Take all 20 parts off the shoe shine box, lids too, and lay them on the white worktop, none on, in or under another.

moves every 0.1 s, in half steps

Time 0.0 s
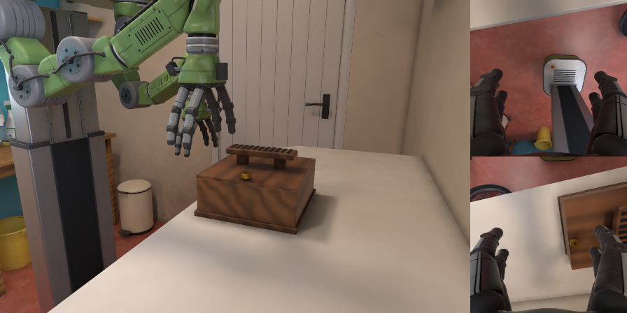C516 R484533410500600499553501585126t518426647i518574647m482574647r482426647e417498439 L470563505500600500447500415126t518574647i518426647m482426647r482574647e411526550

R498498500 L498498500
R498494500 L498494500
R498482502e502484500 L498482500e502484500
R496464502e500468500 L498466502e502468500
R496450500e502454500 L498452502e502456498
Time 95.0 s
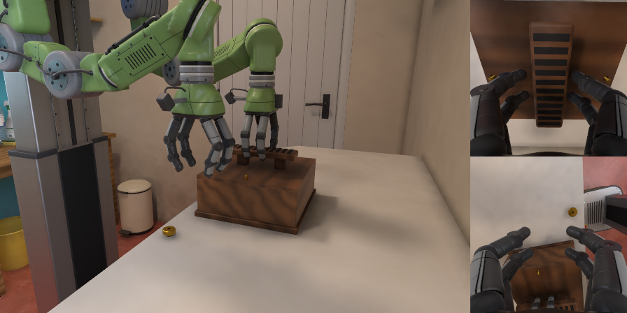C516 R482545396501600500415501553051t519467647i518533647m482533646r482467646e415506428 L514550443500600500538500592061t518539646i518461646m482462647r482538646e461503497

Lt500495500i500505500m500505500r500495500
Lt500495500i500505500m500505500r500495500
Lt500495500i500505500m500505500r500495500
Lt500495500i500505500m500505500r500499500
Lt500501500i500505500m500505500r500501500
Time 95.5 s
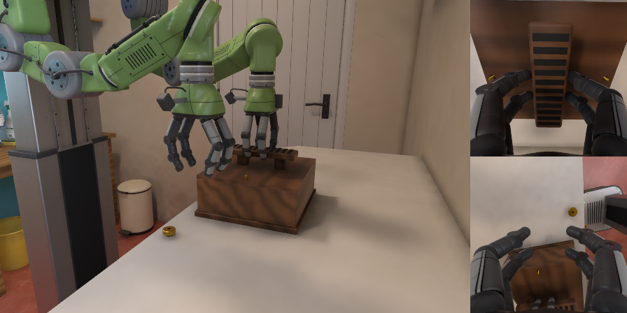C516 R482545396501600500415501553051t519467647i518533647m482533646r482467646e415506428 L514550443500600500538500592048t518533647i518468646m482469647r482534647e461503497

Li500505500m500505500r500501500
Lt500498500i500501500m500502500r500498500
Lt500484497i500519495m500519494r500479495
Lt500471491i500535486m500536485r500461486
L498498501t500464485i500546476m500546475r500452477
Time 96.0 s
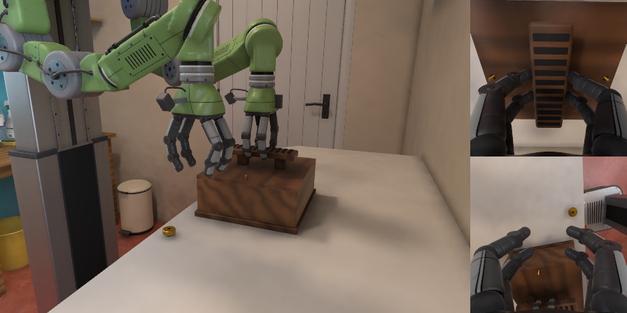C516 R482545396501600500415501553051t519467647i518533647m482533646r482467646e415506428 L514550443500600500538500592043t518531646i518472646m482472646r482532646e461503497

hold
Lr500454478
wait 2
L497494499
L496490500
L496486502
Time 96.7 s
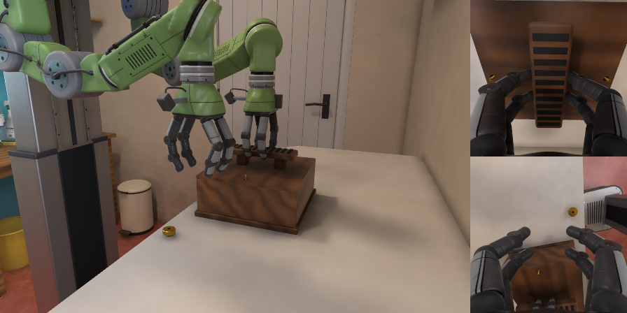C516 R482545396501600500415501553051t519467647i518533647m482533646r482467646e415506428 L513550442500600500538500592043t518531646i518472646m482472646r482531646e461503496

L496482502
L496480502
L494480502
L495480504
L497482503
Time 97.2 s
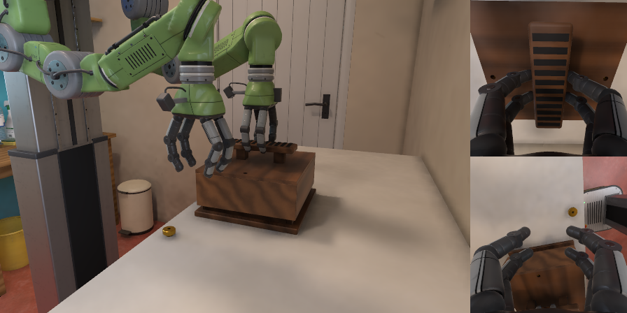C516 R482545396501600500415501553051t519467647i518533647m482533646r482467646e415506428 L513546443500600500539500592043t518531646i518472646m482472646r482531646e461501497

L499482503
L499484503
R497498503 L499482503
L498482501
L498482501
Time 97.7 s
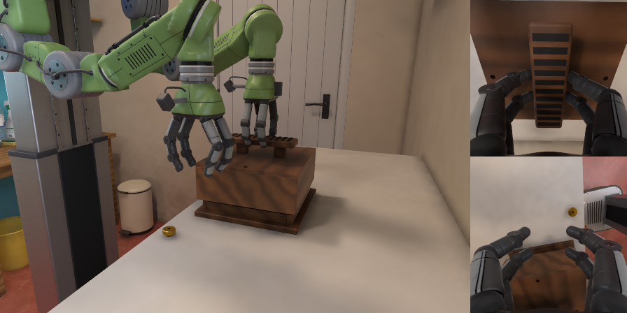C516 R482545396501600500415501553051t519467647i518533647m482533646r482467646e415506428 L513543442500600500539500592043t518531646i518472646m482472646r482531646e461499496

L497484503
L497486503
hold
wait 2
L499492503
L499488503
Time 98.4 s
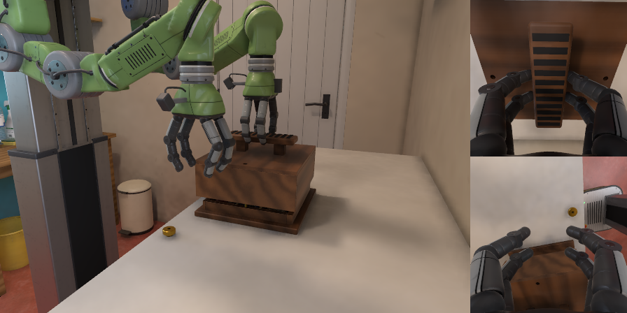C516 R482545396501600500415501553051t519467647i518533647m482533646r482467646e415506428 L513541443500600500539500592043t518531646i518472646m482472646r482531646e461498496

L499484503
L499482503
L499482503500498500500
L501484502
L501484502
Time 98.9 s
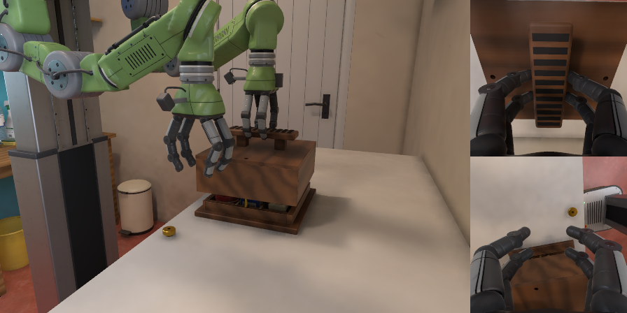C516 R482545396501600500415501553051t519467647i518533647m482533646r482467646e415506428 L513538443500600500538500593043t518531646i518472646m482472646r482531646e462496496

L499484503
L499484503
L499484503
L499482503
L499482503
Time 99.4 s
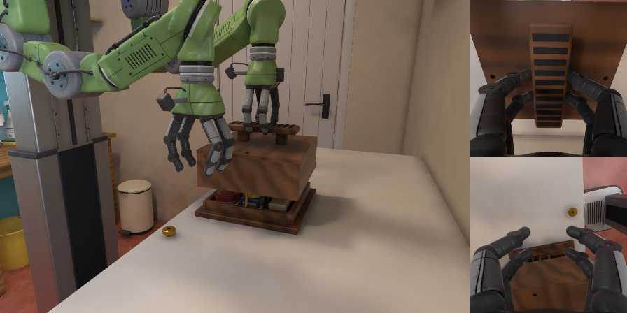C516 R482545396501600500415501553051t519467647i518533647m482533646r482467646e415506428 L514535443500600500538500593043t518531646i518472646m482472646r482531646e462494495

L499484503
L499484503
L498484501
L498484501
L496484502
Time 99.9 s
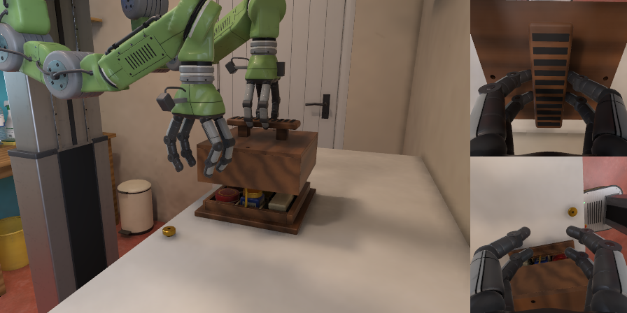C516 R482545396501600500415501553051t519467647i518533647m482533646r482467646e415506428 L514532442500600500538500593043t518531646i518472646m482472646r482531646e463492495

L497484503
L497484503
L500482504e504480498
L500480504
L498482505
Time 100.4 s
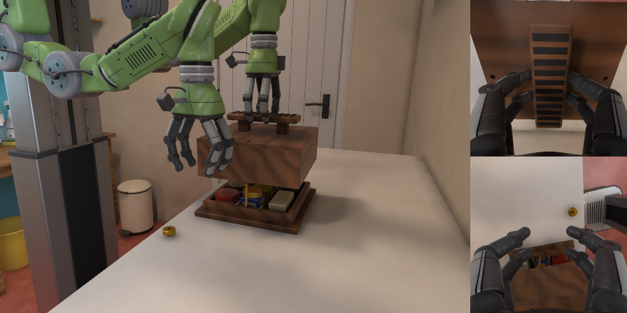C516 R482545396501600500415501553051t519467647i518533647m482533646r482467646e415506428 L514528443500600500538500593043t518531646i518472646m482472646r482531646e462489495

L497484503
L499484503
L499484503
L499484503e504482498
L497484503
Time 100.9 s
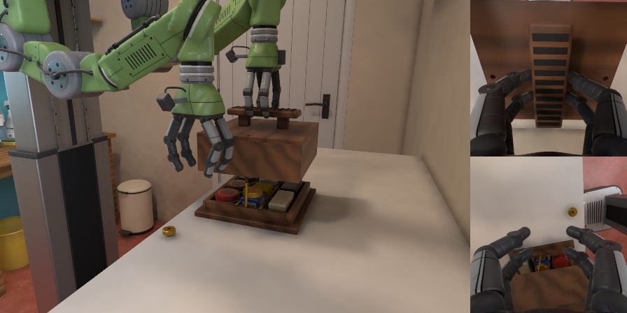C516 R482545396501600500415501553051t519467647i518533647m482533646r482467646e415506428 L514526443500600500538500593043t518531646i518472646m482472646r482531646e463486495

L497482503500500500500
L496482502
L498482501
L498484501
L497482503e502482499
